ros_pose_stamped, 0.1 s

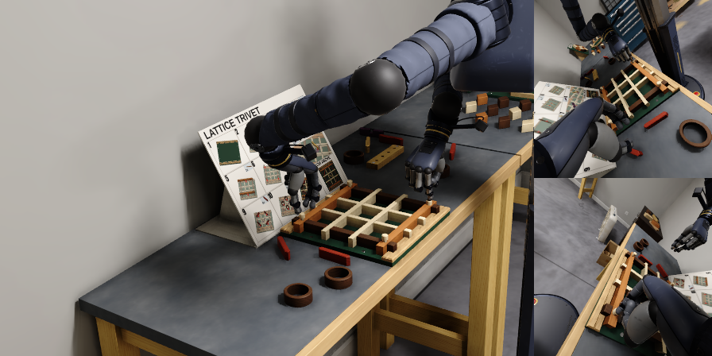R 174 35 59, 0 2 -100, 38 92 1, 0, tips 21 44 80, 18 44 123, 6 43 74, -10 41 66, -23 39 60. L 413 308 142, 0 0 -100, 37 93 0, 23, tips 15 -28 124, 24 -66 126, 6 -66 126, -10 -40 66, -21 -39 59. Base. Camera -2 1783 866, 29 -87 -39, -95 -29 -6
right_pose: {position: {x: 0.1737, y: 0.0354, z: 0.0592}, orientation: {x: -0.194, y: -0.981, z: -0.008, w: 0.001}}
right_gripper: {position: 0.0000}
right_thumb: {thumb_x: 0.0210, thumb_y: 0.0437, thumb_z: 0.0803}
right_index: {index_x: 0.0178, index_y: 0.0445, index_z: 0.1228}
right_middle: {middle_x: 0.0061, middle_y: 0.0435, middle_z: 0.0743}
right_ring: {ring_x: -0.0099, ring_y: 0.0406, ring_z: 0.0663}
right_little: {little_x: -0.0225, little_y: 0.0388, little_z: 0.0597}
left_pose: {position: {x: 0.4130, y: 0.3076, z: 0.1421}, orientation: {x: -0.189, y: -0.982, z: 0.000, w: 0.000}}
left_gripper: {position: 0.0235}
left_thumb: {thumb_x: 0.0146, thumb_y: -0.0275, thumb_z: 0.1239}
left_index: {index_x: 0.0241, index_y: -0.0661, index_z: 0.1256}
left_middle: {middle_x: 0.0061, middle_y: -0.0659, middle_z: 0.1256}
left_ring: {ring_x: -0.0098, ring_y: -0.0403, ring_z: 0.0659}
left_little: {little_x: -0.0214, little_y: -0.0394, little_z: 0.0590}
base: {forward: 0.0000, left: 0.0000, turn_left: 0.000}

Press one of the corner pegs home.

right_pose: {position: {x: 0.1732, y: 0.0326, z: 0.0531}, orientation: {x: -0.195, y: -0.981, z: -0.001, w: 0.000}}
right_thumb: {thumb_x: 0.0210, thumb_y: 0.0437, thumb_z: 0.0799}
right_index: {index_x: 0.0158, index_y: 0.0545, index_z: 0.1259}
right_middle: {middle_x: 0.0062, middle_y: 0.0435, middle_z: 0.0742}
right_ring: {ring_x: -0.0099, ring_y: 0.0406, ring_z: 0.0662}
right_little: {little_x: -0.0217, little_y: 0.0388, little_z: 0.0605}
left_pose: {position: {x: 0.4135, y: 0.3079, z: 0.1421}, orientation: {x: -0.189, y: -0.982, z: 0.000, w: 0.000}}
left_gripper: {position: 0.0237}
left_thumb: {thumb_x: 0.0147, thumb_y: -0.0274, thumb_z: 0.1239}
left_index: {index_x: 0.0241, index_y: -0.0664, index_z: 0.1256}
left_middle: {middle_x: 0.0060, middle_y: -0.0666, middle_z: 0.1256}
left_ring: {ring_x: -0.0099, ring_y: -0.0411, ring_z: 0.0661}
left_little: {little_x: -0.0213, little_y: -0.0394, little_z: 0.0584}
base: {forward: 0.0001, left: 0.0000, turn_left: 0.000}
